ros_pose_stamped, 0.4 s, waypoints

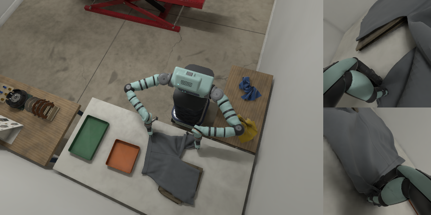R 579 -184 17, 4 2 -100, 90 42 5, 0, tips 13 31 106, 18 44 105, 3 41 105. L 537 203 16, -5 -3 -100, -87 -49 6, 0, tips 14 -28 105, 18 -42 105, 3 -39 106. Base. Camera 813 173 1580, -30 -22 -93, -38 92 -10
right_pose: {position: {x: 0.5786, y: -0.1842, z: 0.0171}, orientation: {x: 0.536, y: 0.844, z: 0.022, w: 0.013}}
right_gripper: {position: 0.0000}
right_thumb: {thumb_x: 0.0126, thumb_y: 0.0312, thumb_z: 0.1056}
right_index: {index_x: 0.0176, index_y: 0.0437, index_z: 0.1054}
right_middle: {middle_x: 0.0028, middle_y: 0.0412, middle_z: 0.1050}
left_pose: {position: {x: 0.5367, y: 0.2035, z: 0.0163}, orientation: {x: 0.862, y: -0.507, z: -0.013, w: 0.025}}
left_gripper: {position: 0.0000}
left_thumb: {thumb_x: 0.0139, thumb_y: -0.0283, thumb_z: 0.1047}
left_index: {index_x: 0.0177, index_y: -0.0419, index_z: 0.1053}
left_middle: {middle_x: 0.0029, middle_y: -0.0390, middle_z: 0.1057}
base: {forward: 0.0000, left: 0.0000, turn_left: 0.000}

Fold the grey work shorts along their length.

right_pose: {position: {x: 0.5749, y: -0.1828, z: 0.0305}, orientation: {x: 0.540, y: 0.841, z: 0.022, w: 0.013}}
right_thumb: {thumb_x: 0.0179, thumb_y: 0.0686, thumb_z: 0.0846}
right_index: {index_x: 0.0159, index_y: 0.0216, index_z: 0.0925}
right_middle: {middle_x: 0.0041, middle_y: 0.0298, middle_z: 0.0983}
left_pose: {position: {x: 0.5309, y: 0.2072, z: 0.0296}, orientation: {x: 0.857, y: -0.514, z: -0.015, w: 0.021}}
left_thumb: {thumb_x: 0.0178, thumb_y: -0.0643, thumb_z: 0.0857}
left_index: {index_x: 0.0151, index_y: -0.0197, index_z: 0.0929}
left_middle: {middle_x: 0.0052, middle_y: -0.0264, middle_z: 0.0979}
base: {forward: -0.0002, left: 0.0001, turn_left: 0.000}
